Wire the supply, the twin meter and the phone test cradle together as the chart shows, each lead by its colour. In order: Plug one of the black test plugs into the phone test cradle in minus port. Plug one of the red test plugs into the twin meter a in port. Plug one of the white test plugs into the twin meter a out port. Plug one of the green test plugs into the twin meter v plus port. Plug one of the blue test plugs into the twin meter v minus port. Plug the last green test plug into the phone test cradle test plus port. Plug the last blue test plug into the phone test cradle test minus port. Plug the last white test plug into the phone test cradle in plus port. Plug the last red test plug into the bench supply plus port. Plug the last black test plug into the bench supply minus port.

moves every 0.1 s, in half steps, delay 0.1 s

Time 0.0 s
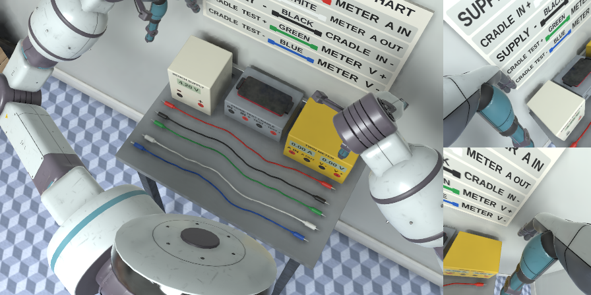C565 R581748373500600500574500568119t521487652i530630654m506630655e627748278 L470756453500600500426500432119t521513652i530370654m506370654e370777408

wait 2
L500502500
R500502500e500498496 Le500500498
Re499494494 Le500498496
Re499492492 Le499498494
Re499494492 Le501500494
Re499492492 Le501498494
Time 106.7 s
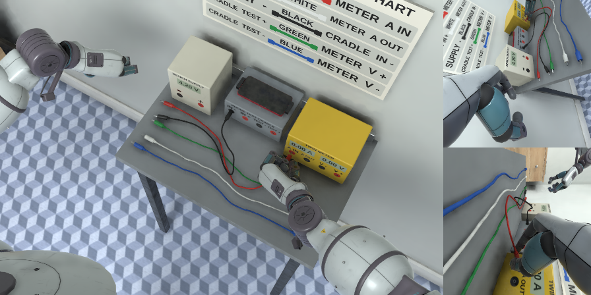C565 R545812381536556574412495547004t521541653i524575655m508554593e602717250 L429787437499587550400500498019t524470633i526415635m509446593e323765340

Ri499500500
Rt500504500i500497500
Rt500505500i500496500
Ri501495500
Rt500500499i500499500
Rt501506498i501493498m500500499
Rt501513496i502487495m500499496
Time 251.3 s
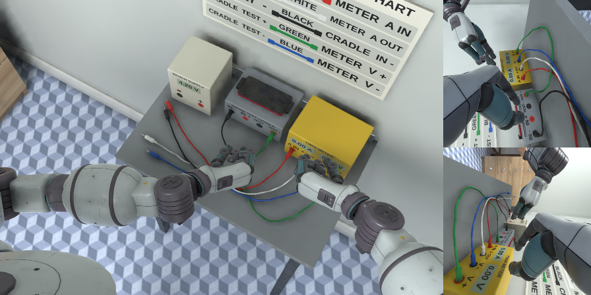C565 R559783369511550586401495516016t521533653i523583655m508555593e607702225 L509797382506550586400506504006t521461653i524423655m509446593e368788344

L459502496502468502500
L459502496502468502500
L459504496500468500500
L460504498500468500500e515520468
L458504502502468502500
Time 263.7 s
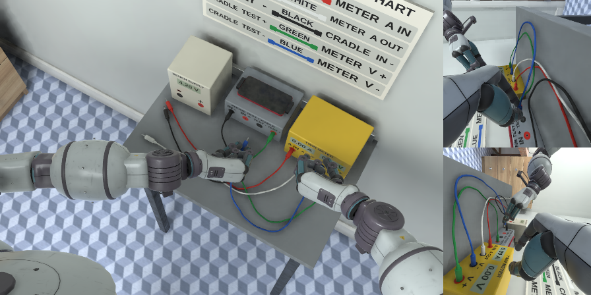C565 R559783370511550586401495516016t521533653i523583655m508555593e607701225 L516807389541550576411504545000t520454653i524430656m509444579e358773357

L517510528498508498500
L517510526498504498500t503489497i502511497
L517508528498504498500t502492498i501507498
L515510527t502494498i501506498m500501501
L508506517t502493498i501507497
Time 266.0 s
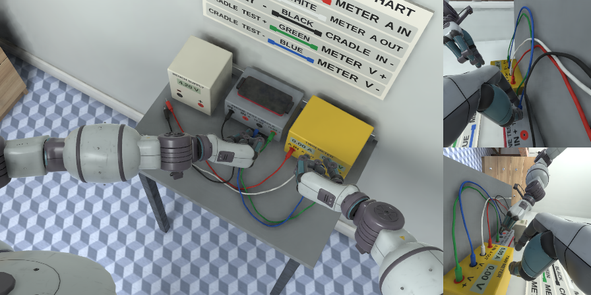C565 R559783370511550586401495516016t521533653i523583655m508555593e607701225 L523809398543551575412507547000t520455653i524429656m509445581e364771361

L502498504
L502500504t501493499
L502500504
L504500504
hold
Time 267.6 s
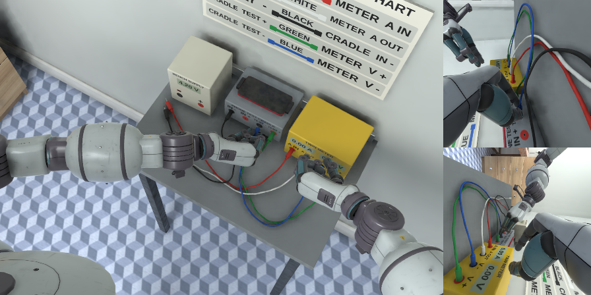C565 R559783370511550586401495516016t521533653i523583655m508555593e607701225 L523809399543551575412507547000t520454653i524429656m509444579e365771362

L500500504
L503502506t501491498i502510497
L503502508t501489497i502512496
L503502508t501488496i502513495
L503500510t501486495i502514495
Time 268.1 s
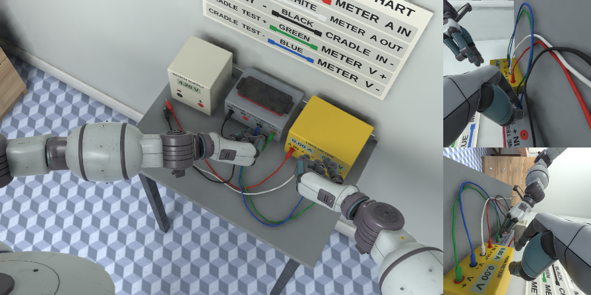C565 R559783369511550586401495516016t521533653i523583655m508555593e607701225 L524809400543551575412507547000t520454653i524430656m509444579e365771362

L505500508t501484494i502516494
L505500506t502483494i503517494
L505500508
L505500510
L505502512
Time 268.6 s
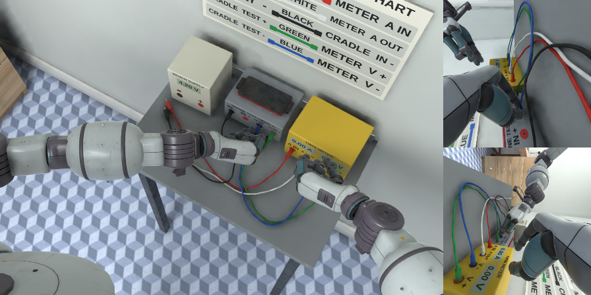C565 R559783369511550586401495516016t521533653i523583655m508555593e607701225 L524809401543551575412506547000t520454653i525430655m509444579e366770363

L507502511
L507502513
L508502515
L510502515
L510502515
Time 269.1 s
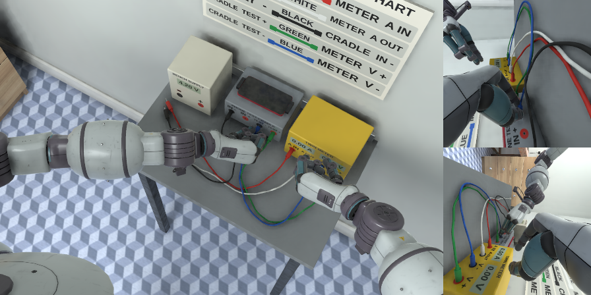C565 R559783369511550586401495516016t521533653i523583655m508555593e607701225 L524809401543551574412507547000t521454653i525431655m509444579e366770363

L510502517
L510502519
L510504519
L507508513
Lt505490497
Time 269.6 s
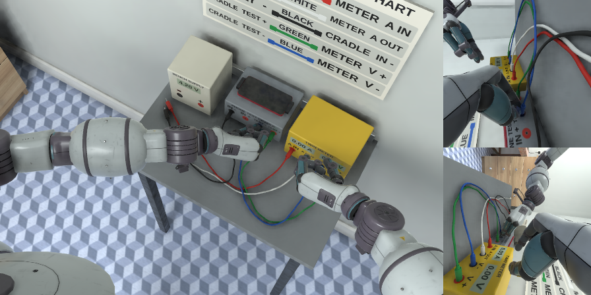C565 R559783369511550586401495516016t521533653i523583655m508555593e607702225 L526808403543550575412507547000t518447651i525436653m509444579e368769364

hold
L501510508
hold
L502502502
hold
L500504504i502511495
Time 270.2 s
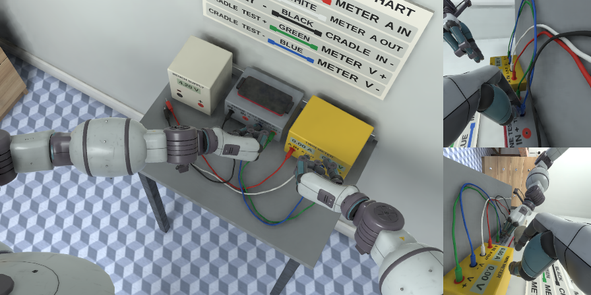C565 R559783369511550586401495516016t521533653i523583655m508555593e607702225 L526808403543550575412507547000t518447651i526437653m509444579e368769364

hold
hold
L500500500i502511496
hold
hold
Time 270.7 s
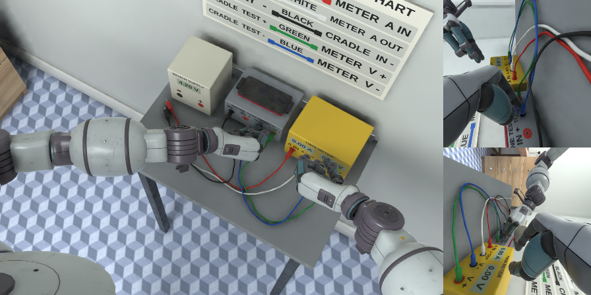C565 R559783369511550586401495516016t521533653i523583655m508555593e607702225 L526808403543550575412507547000t518447651i526437653m509444579e368769364

hold
L500500500
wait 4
Lt504493497i501509496m500500501
Lt503501500i499500499m500501506
Lt503510502i498490501m499499509
Lt503513503i498487502m499501511
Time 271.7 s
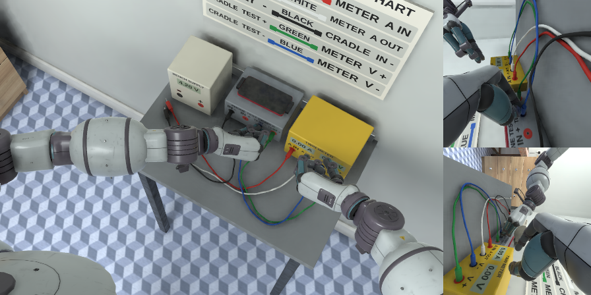C565 R559783369511550586401495516016t521533653i523583655m508555593e607701225 L526808403543550575412507547000t519448651i525436653m509445583e368769364

Lm500501509
Lt502508502m500501505
Lt501505501
Lt500501500
L498504500t500499499
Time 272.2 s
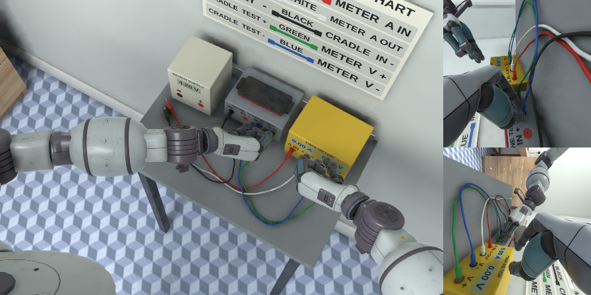C565 R559783370511550586401495516016t521533653i523583655m508555593e607701225 L526808403543551575412506547007t522462654i524424655m508445593e368769364

L496512500
L492514499
L491508495
L493502493
L495500490
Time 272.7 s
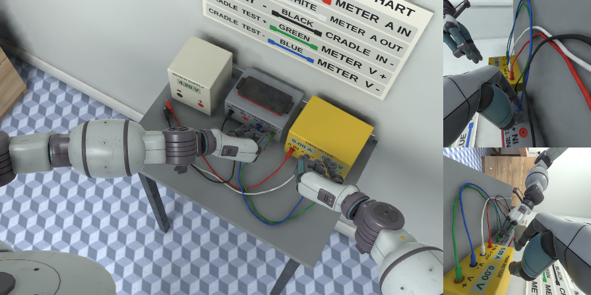C565 R559783370511550586401495516016t521533653i523583655m508555593e607701225 L524810402543550575412507547006t522461653i524424655m508445593e366770363

L495502492
hold
hold
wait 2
L500502500t499499500i500502500
Lt500496500i501506500
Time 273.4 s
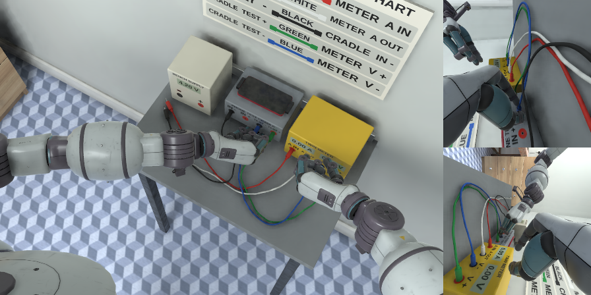C565 R559783370511550586401495516016t521533653i523583655m508555593e607701225 L524810401543551575412507547006t522461653i524424655m508445593e366771362

hold
Lt500496500i501506500
Lt499500500i500502499
Lt500493498i501508497m500500498
Lt501486495i502514494m500501496
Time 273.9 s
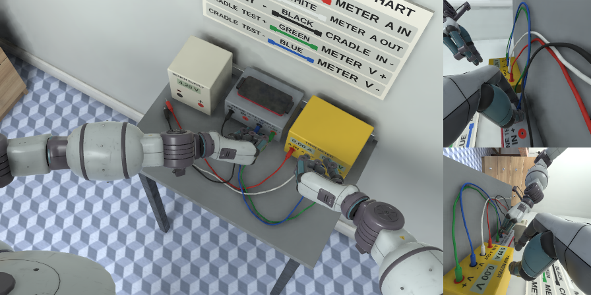C565 R559783369511550586401495516016t521533653i523583655m508555593e607701225 L524810401543550575412507547001t521458653i524429655m508445593e366771362

Lt502482494i503518493
Lm500500496
Lm500500496
Lm500500496
Lm500500496
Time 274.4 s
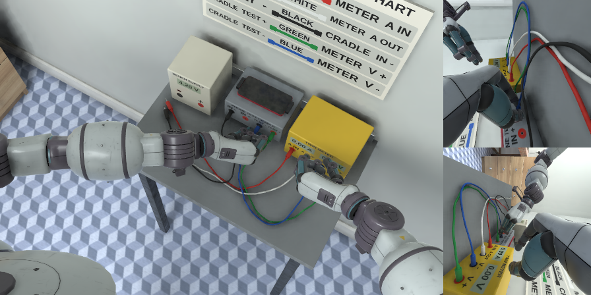C565 R559783370511550586401495516016t521533653i523583655m508555593e607701225 L524810401543550575412507547000t521457653i524430654m508446586e366771362

hold
Lm500500496
hold
Lm500499497
hold
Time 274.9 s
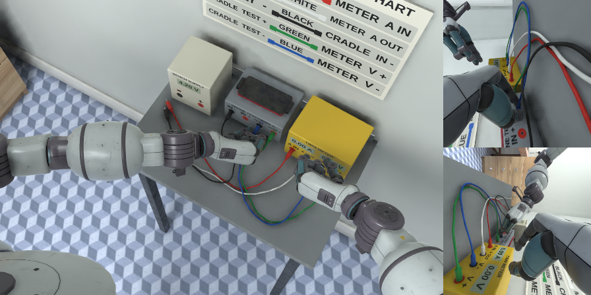C565 R559783370511550586401495516016t521533653i523583655m508555593e607701225 L524810401543551575412507547000t521457653i524430654m508445581e366771362

Lt503483495m500499498
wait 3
L500498498498498500500
L502498500496496502500
L504498500496494502500
L504498502496494502500
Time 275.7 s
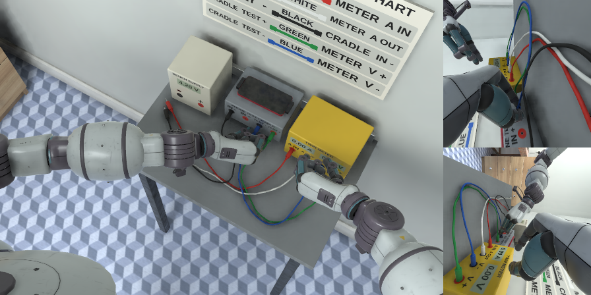C565 R559783370511550586401495516016t521533653i523583655m508555593e607701225 L524810401541552575411506545000t521456653i524430654m508444579e367771362

hold
L502498504
L505500506
L505500508
hold
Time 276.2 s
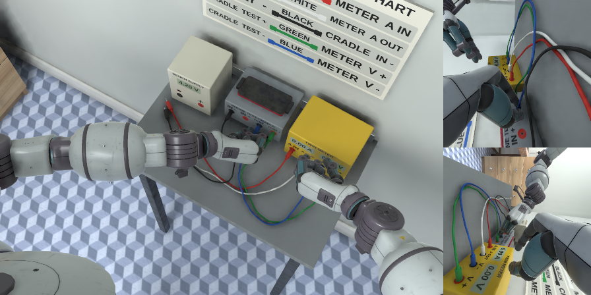C565 R559783369511550586401495516016t521533653i523583655m508555593e607701225 L524810401539554575410506543000t522457653i524431654m508444579e368772362

L505500510
L505502512
hold
L505500514
hold
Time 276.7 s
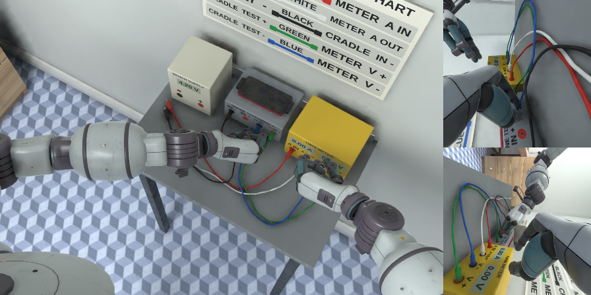C565 R559783369511550586401495516016t521533653i523583655m508555593e607701225 L524810401539554575410506543000t522457653i524431654m508444579e368771362

L508502515
L508502515
L508500515
hold
hold
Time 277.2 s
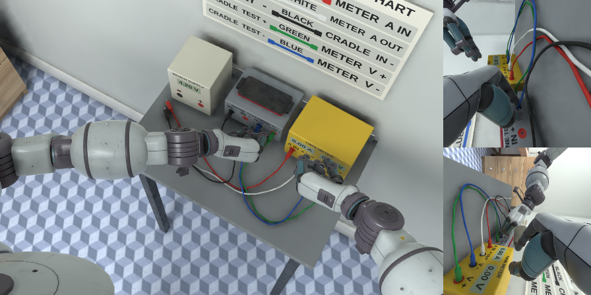C565 R559783369511550586401495516016t521533653i523583655m508555593e607701225 L525810402539554574410507543000t523457653i525431654m508444579e368771363

L503502508
L503502506
L502502504
L500502500
L498500498
L498500496
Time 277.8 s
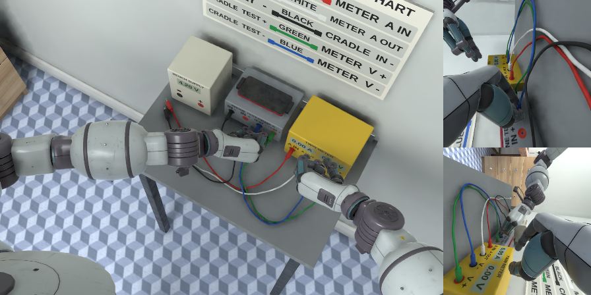C565 R559783370511550586401495516016t521533653i523583655m508555593e607702225 L525810402539553575410506543000t522457653i524431654m508444579e368771362

hold
hold
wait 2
Lt503482494i503516494
hold
hold
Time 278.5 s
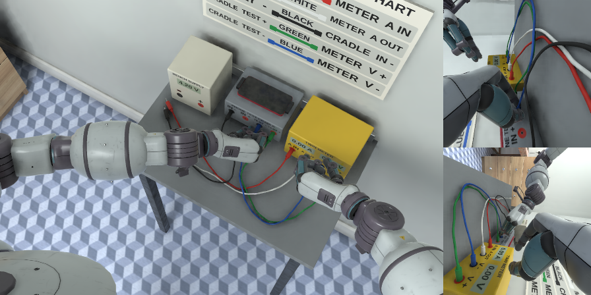C565 R559783370511550586401495516016t521533653i523583655m508555593e607702225 L525810402539553575410506543000t521457653i525430655m508444579e368771362

Lt501491497i501508497
Lt500501500i499500500
hold
Li500499500
Lt501500500
Lt501501500i500499500
Lt501503500i500497500
hold
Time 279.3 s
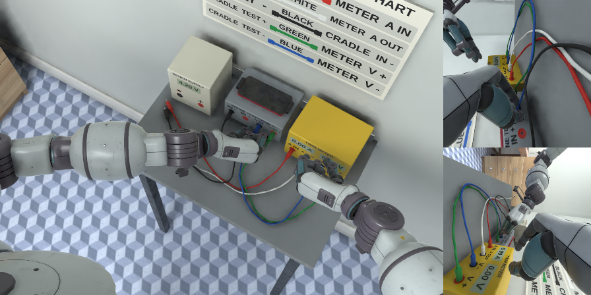C565 R559783370511550586401495516016t521533653i523583655m508555593e607701225 L524810401539553575410506543003t521460653i524428655m508444579e368771362

Li500497500m500500502
Lt500499500
Li499498500m500501508
Lm500501505
Lm500501508
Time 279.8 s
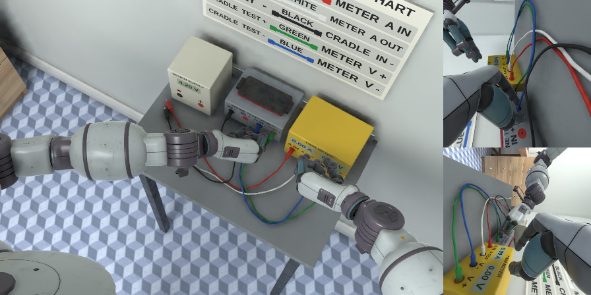C565 R559783370511550586401495516016t521533653i523583655m508555593e607701225 L524810401539553575410506543005t522460653i524424655m509446584e368771362

Lm500500507
Lt500501500m500500506
L498492498
L493476493
L491466487
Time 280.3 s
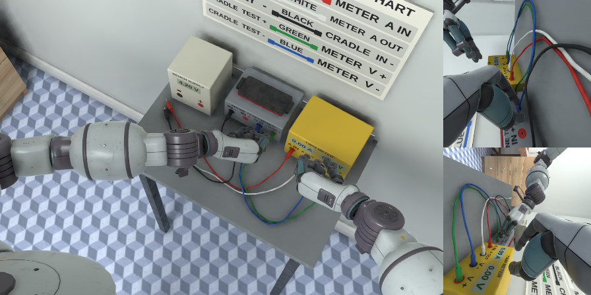C565 R559783370511550586401495516016t521533653i523583655m508555593e607702225 L524809401539553575410506543006t522461653i524423655m509446592e367771362

L488466483502496500500
L482470478502492500500
L475474472502488500500
L469474473504486500500
L465478473506486499500
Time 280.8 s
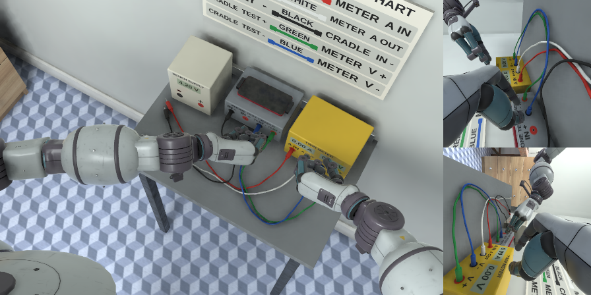C565 R559783370511550586401495516016t521533653i523583655m508555593e607702225 L519801396535552578407506537006t522461653i524423655m509446592e363774358

L464484477506484499500
L466492479504482500500
L468496483502480500500
L470500485502476500500
L471502487500474502500
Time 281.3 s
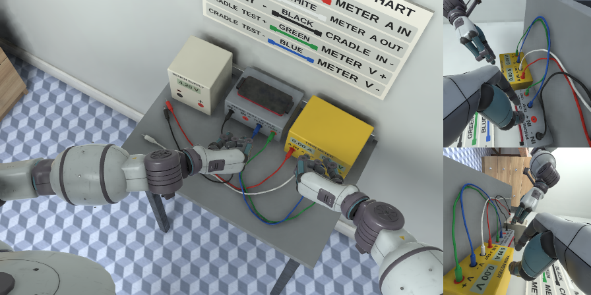C565 R559783369511550586401495516016t521533653i523583655m508555593e607701225 L509797390522550584403506523006t522461653i524423655m509446592e359782347

L469502487500472502500
L467500491502472500500
L467502493502470500500e514532458
L467502495502470500500t500499500
L466502497500470500500
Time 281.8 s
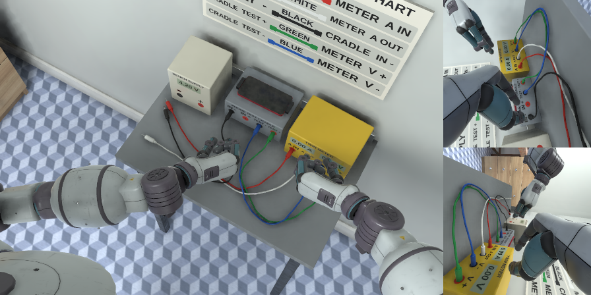C565 R559783369511550586401495516016t521533653i523583655m508555593e607701225 L499798388501550587400506498006t522461653i524423655m509446592e362791336

L464504500500468502500
L464504504500468502500
L464506504500468502500
L465504508502470502500
L467504507502470500500
